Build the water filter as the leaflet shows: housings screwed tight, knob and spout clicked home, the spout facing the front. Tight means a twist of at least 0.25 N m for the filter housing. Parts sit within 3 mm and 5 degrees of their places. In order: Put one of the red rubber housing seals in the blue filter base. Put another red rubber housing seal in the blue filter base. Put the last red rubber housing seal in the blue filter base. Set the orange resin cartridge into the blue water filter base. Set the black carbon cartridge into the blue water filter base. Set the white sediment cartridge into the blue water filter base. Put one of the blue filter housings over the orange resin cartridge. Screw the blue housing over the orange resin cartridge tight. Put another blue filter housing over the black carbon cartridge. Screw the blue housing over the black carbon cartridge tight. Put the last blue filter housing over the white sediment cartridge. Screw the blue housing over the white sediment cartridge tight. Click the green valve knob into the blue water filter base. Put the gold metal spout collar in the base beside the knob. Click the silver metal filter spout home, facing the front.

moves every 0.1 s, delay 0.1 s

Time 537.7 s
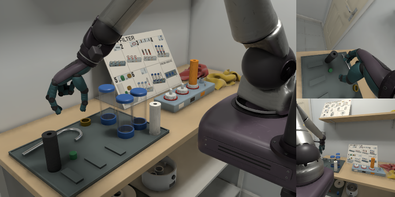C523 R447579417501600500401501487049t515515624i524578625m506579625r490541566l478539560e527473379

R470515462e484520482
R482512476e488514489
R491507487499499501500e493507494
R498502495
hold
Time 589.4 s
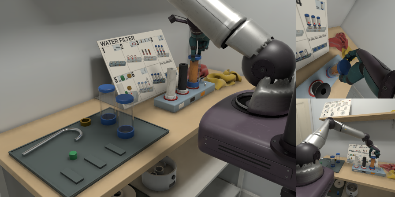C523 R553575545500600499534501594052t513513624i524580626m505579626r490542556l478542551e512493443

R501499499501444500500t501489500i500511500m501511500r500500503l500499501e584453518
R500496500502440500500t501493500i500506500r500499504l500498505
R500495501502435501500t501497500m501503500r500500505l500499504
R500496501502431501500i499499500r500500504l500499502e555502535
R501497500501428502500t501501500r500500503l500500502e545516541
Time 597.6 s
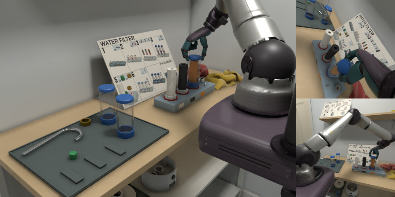C523 R553576545500600499400500506049t515514624i523579625m506578625r490540562l479539556e559489471

R500498498501573500500t503537490i499482497m500482495r500500497l500500498e468467454
R500498498500573500500
R500498498500571500500r500501497l500501498
R500499498500566500500
R499499498501562499500e434511470
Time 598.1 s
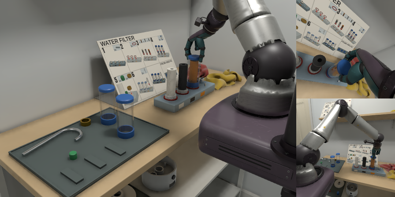C523 R553576545500600499448501585049t514513624i524578625m506577625r491540558l479540553e548476454

R499499498501559499500t505537490i498483497r499501499l500501499
R499499499501557499500
R498498499501548499500e414559483
R498498499501533499500t505537490r500501499l500501499
hold
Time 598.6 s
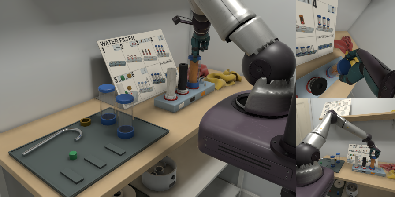C523 R553576545499600499524501597049t514514624i524578625m506577625r490542557l478541552e520486445

hold
R499498500
hold
hold
R499498500500499499500t503521497i499490499m500490498
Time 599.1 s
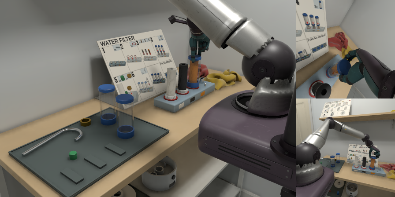C523 R553576545499600500539500592049t514514624i524578625m506578625r490542556l478542551e512494443

R499498500500495499500t500502500i500499500m500499500
R499499500500481500500t500498500i500502500m500502500
R499500499499465500500t500497500i500504500m500504500
R500500499500452500500t501492500i500508500m500508500r500499502l500499501e584444515
R501498499501445500500t501492500i500509500m500510500r500499504l500498504
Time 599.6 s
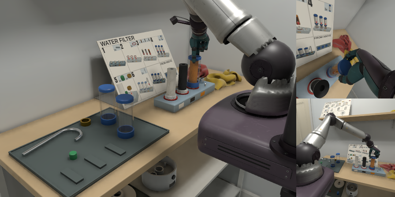C523 R553577545500600499519501598057t514510624i524582626m506582626r490542556l478542551e519487444

R500496500502442500500t501496500i500504500m500505500l501497504
R499495501502437501500r500499506l501499505e567487527
R499496501501432501500t500501500
R500497501501428501500r500499505l500500503
R501499500501427501500t500501500r500500502
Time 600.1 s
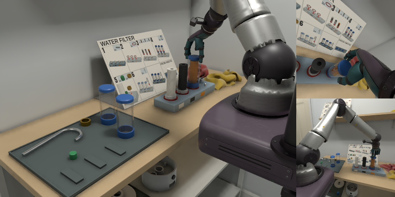C523 R552576545501600499442501581068t515505624i524588626m506588626r490540563l479540557e547476453

R502499499500426502500r500500502l500500502
R502499498500426502500e527542546
R502500498499426501500
R502500497499428501500
R503501497499446500500
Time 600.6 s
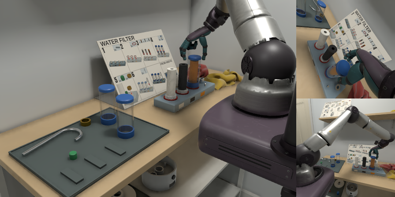C523 R552575546500600501400500497068t515505624i524588626m506588626r490540566l478540559e560487470

R503500497498467500500
hold
R501500497
hold
hold
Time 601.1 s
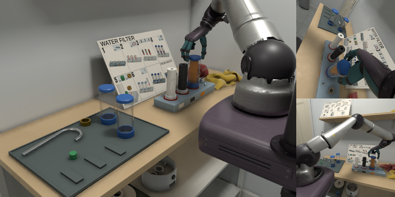C523 R553576545500600500408500460068t515505624i524588626m506588626r490540566l478540559e563497478

hold
hold
R500499499500501500500t500505500i500496500m500495500
hold
R500499499501502500500i500496500m500495500
R500499498501502500500t500504500i500495500m500495500
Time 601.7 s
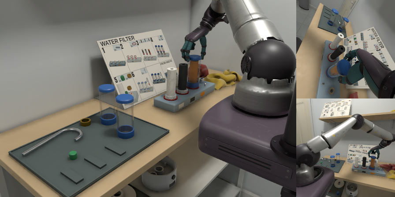C523 R553576545500600499408500460060t515510624i524584626m506584626r490540566l478540559e563498478

R500499498500502500500t500504500i500495500m500495500
R500499498500502500500t500504500i500495500m500494500
R500499499500502500500t500505500i499498500m500497499
R501499499500506500500t501519498i499492499m500491498r500500498l501500498
R501499499500523500500t503532493i498485497m500485495r500500497
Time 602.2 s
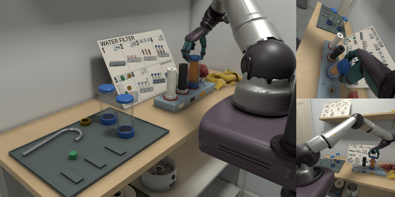C523 R553576545500600500407500463053t515512625i524580626m506580626r490540566l478540559e563497477

R500499499500544500500t503536491i498483497m500483495r500500497l501500497e491469476
R500498498501561500500t504536490i498480496m500481494r500500497
R499498498501569500500t503536490m500481495r500500497l500500498
R500498498501571500500r500500497l500500498e476458456
R500498498500572500500r500500497l500501498
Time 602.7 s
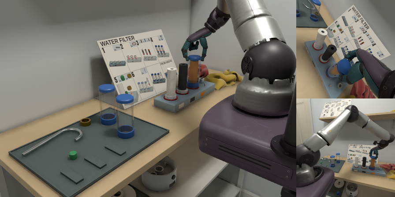C523 R553576545500600500403500525049t515514625i524578625m506577625r490540561l479540555e560486469

R500498498500573500500
R500498498501572500500i498482497r500501497l500501498
R500498498501568500500e452489463
R500499498501564500500
R499499498501560500500t506537490r499501499l500501498
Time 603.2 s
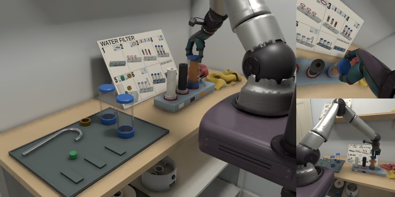C523 R553576545500600499464501593049t513514624i525578625m506578625r490541557l478541552e548475453

R499499499501558499500
R499499499501555499500e403560481
R498498500501541498500r500502499
hold
R498498500500510499500
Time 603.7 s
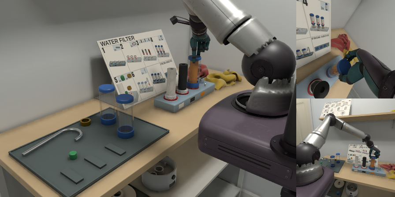C523 R553576545499600500533500594049t514514624i525578625m506578625r490543556l478542551e517488444

R499498500
hold
hold
Rt505530493i497485497m500485496
R499498500500496500500t502512499i499494500m500494499
R499499500500482500500t500499500i500501500m500501500
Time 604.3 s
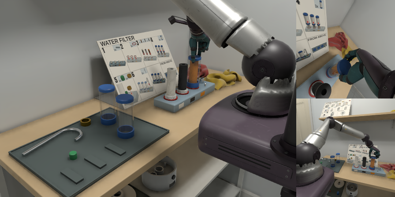C523 R553576545499600500538500592049t514514624i525578625m506578626r490543556l478542551e512493443

R499500499500466500500t500497500i501503500m500503500
R499500499500452500500t500496500i500505500m500505500e585445515
R500498499500445500500t501490500i500511500m500511500r500499502l500499501
R500496500501441500500t501493500i499507500m500509500r500498506l501498505
R500495501502437500500t501497500i499503500m500503500r500499504l500498504
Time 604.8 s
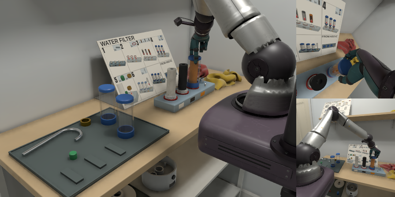C523 R553577545500600498498502600062t514508625i525585626m506585626r490543556l478542551e533478447

R500496501502432501500r500497504l500500504e556503532
R500497501502428501500t500501500r500498504l500499504e545516538
R501498500501426502500t500501500l501499504
R501499499500426502500r500500502
R502499498499426501500r500500502
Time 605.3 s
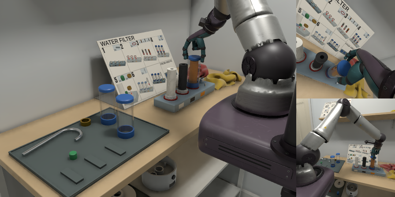C523 R552576546501600500421501561068t515505625i524588626m506588626r490539564l478539558e555478459

R503500497499426501500r500501501e521548546
R503500497499428501500r500501501
R503501497499445501500
hold
hold
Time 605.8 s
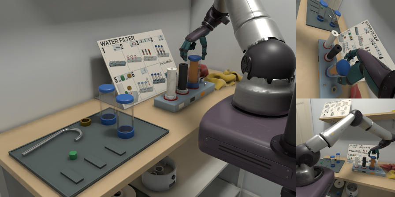C523 R552576546500600501404500472068t515505625i524588626m506588626r490540566l479539559e563494475

R501500497499495500500
hold
hold
Rt500504500i500497500m501495500
R500499499500501500500
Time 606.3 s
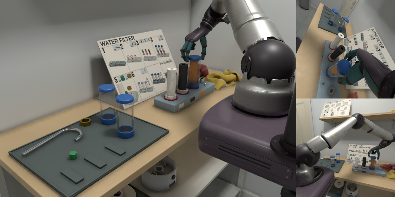C523 R553576545499600500408499460068t515505625i524588626m506588626r490540566l479539559e564497478

R500499499500502500500t500504500i500497500m500495500
R500499499500503500500t500504500i500496500m500494500
R500499498t500504500m500494500
R500499498500502500500t500504500i500496500m500494500
R500499498500502500500t500504500i500496500m500499499
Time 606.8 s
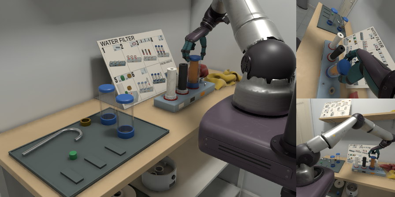C523 R553576545499600500408499462055t515511625i524583626m506580626r490540566l479539559e564497478

R501499498500506500500t500499500i500495500
R500499499500523500500t500500499i500500499m500497499
R500499499500544500500t501514498i499494499m500490498r500500499l500500499e492468476
R500499498500560499500t502528495i499487498m499485496r500500497l500500497
R501498498500569500500t503536491i498483497m499482494l501500497
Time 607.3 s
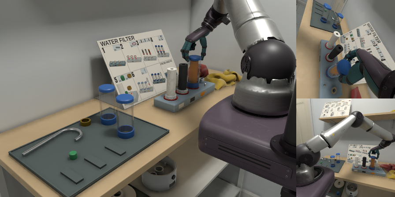C523 R552577546500600499402499480052t515512624i524580625m507578625r490540566l479539559e563493475

R500498498501571500500m499483495r500500497
R500497498501573500500t504537490i498483497m500481495r500500497l501501498e472463455
R500497498501573499500l501501498
R500498498500572499500i499483497r500500497l500500498
R500498497500568500500l500500498
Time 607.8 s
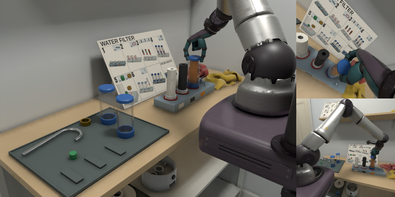C523 R553577546500600499426500567048t514514624i523577625m506576625r490540561l479540555e555478459

R500499497500564500500r500501497l500500498e439502469
R499499498501560499500
R499499498501558499500l500501499
R498498499501555499500t506536490r499501499l500501499
R498498499501541499500
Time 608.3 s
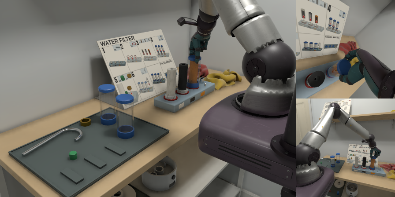C523 R553577545499600499503501600048t513514624i524578625m507577625r490541557l479540552e532478447

hold
Rr500501499l500501499
hold
R498498500
hold
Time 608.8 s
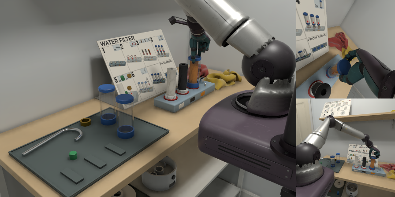C523 R553577545499600500538500593048t514514624i524578625m507577625r490542556l478542551e514491443

Rt504530494i498486498m499484496
Rt502512499i499495500m500494499
R498498500499497500500t500499500i500501500m500501500
R499499500499483500500t500497500i500503500m500503500e525479504
R499500499499467500500t500496500i500504500m500504500
R500500499500453500500t501490499i500511499m500510499r500498503l500499501
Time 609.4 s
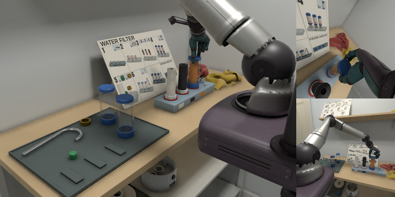C523 R553577545500600499531501595054t513511624i524581625m506580626r490542556l478542551e515490444

R501498499500446500500t501493500i500508500m500510499r500498506l501498505e593453518
R500495500502442500500t501497500i500503500m500506499r500500505l500499504
R499495501502437501500t501501500m500501500r500500503l500499503e571487525
R498495501502432501500m500498500r500500502l501498503
R499496501501429501500r500500502
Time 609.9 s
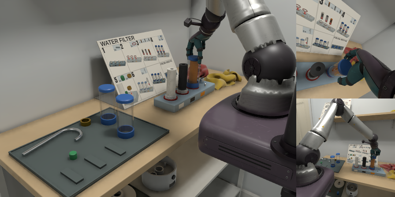C523 R553577545501600499460502592069t515505624i524588625m506589625r490541562l478540555e546475451

R500498500501427502500t500501500r500500502l501499502
R502499499500426502500r500500502
R503500498500425502500r500500502l500501501e527541547
R503500498500425501500
R502500497499427501500l500501501
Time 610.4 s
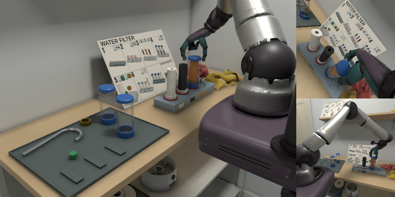C523 R552576546500600501402500519067t515506624i524588625m506588625r490541565l479538558e561483466

R502500497499444500500
R503500497498465500500l500500501
hold
hold
hold
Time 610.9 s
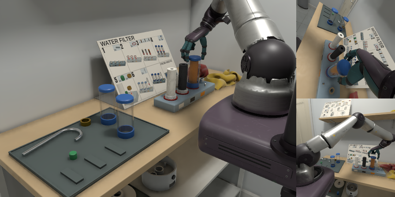C523 R553576545500600500408500460067t515506624i524588625m506588625r490541566l479539560e565496477

R500500498500500500500
hold
hold
Rt500505500i500496500m500496500
R500499499500501500500t500506500i500495500m500495500
R500499499500502500500t500506500i500495500m500495500
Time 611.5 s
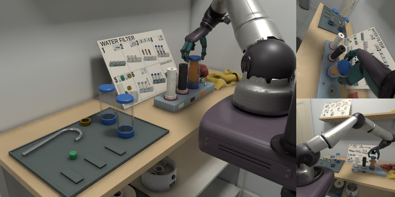C523 R553576545500600500408500460062t515508624i524585625m506586625r490541566l479539560e565497478

Rt500505500i500495500m500495500
R500499499500503500500t500505500i500495500m500495500
Rt500499500i500495500m500495500
R500499499500503500500t500505500i500497500m500498500
R500499499501505500500t502520497i499491499m500492498r500500498l500501498
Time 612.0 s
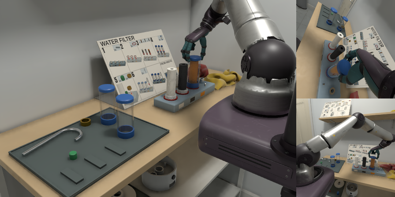C523 R553576545500600499407500463054t515511624i524580625m506580625r490541566l479539560e565496477

R501499499501519500500t503534493i498486498m500486496r500500497l501500497
R500499498500534500500t503536491i498483497m499484495r500500497l501501497e494475481
R500498498500548500500t503537490i498480496m499482495r500500497l501501497
R500498498500551500500r500500497
R500498498500540500500r500500497l500500498
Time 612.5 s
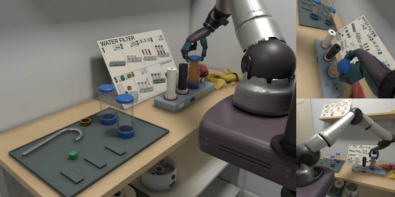C523 R553577545500600499400500497049t514515624i524579625m506578625r490541562l479540555e564490473

Rr500500497l500500498
hold
Rt505537490r500501497l500501498
hold
hold
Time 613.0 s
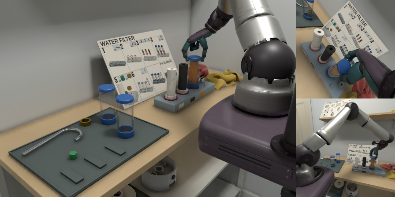C523 R553577545500600499403500525049t514515624i524579625m506578625r490541557l479541552e562484467

Rr499501499l500501499
R500498498501501500500
R500498498501505500500
R499498498501509500500
R499498499500513501500
R499498499500515501500
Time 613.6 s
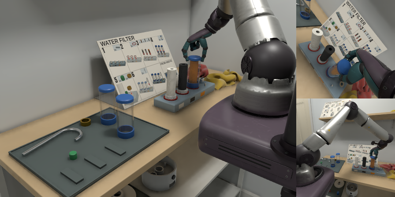C523 R553577545500600500405500530049t514515624i524578625m506578625r490542556l478542551e562483466

R499498499500515501500
R499498498500516500500
R499498498501515500500e491492490
R499498498501516500500
R499498499501516500500
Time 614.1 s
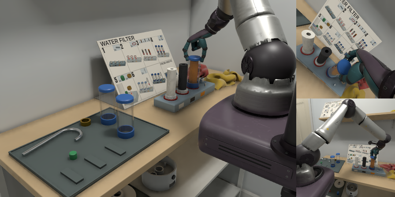C523 R553577545500600499413500548049t514515624i524578625m506578625r490542556l478542551e560480463

R499497499500516500500
R499498499500516500500
R499498499500516500500t507537489r500501499
R500498499501516500500
R500497499501516500500
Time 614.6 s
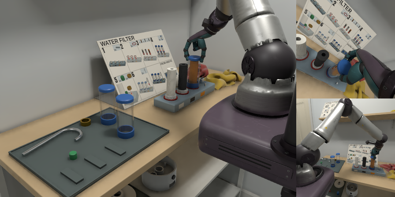C523 R553577545500600499424501565049t512514624i524578625m506578625r490543556l478542551e557477459

R500497499501516500500
R500497499500516500500t510537490
R500497500500513500500
R501499499500500500500t513538489i497483497
hold
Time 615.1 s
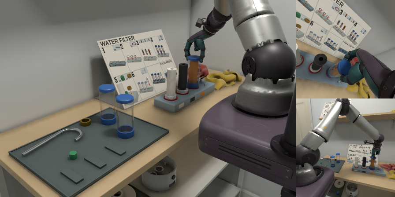C523 R553577545500600499437501578049t509514624i525577625m507578625r490543556l478542551e554475456

hold
Rt514538489
R500499498
Rt512536491
Rt506518497i498492499m499492498
R500499498500503500500t499500500i500501500m500500501
R500498498t500498500i500502500m500502500
